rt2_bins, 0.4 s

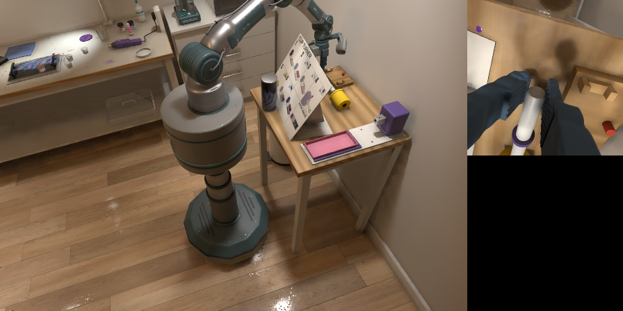R 671 172 879, -2 -19 -98, 100 -9 0, 19. Base. Camera -138 -992 1843, 16 64 -75, 93 -34 -10

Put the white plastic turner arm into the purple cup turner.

0 129 136 128 130 128 128 255 128 128 128
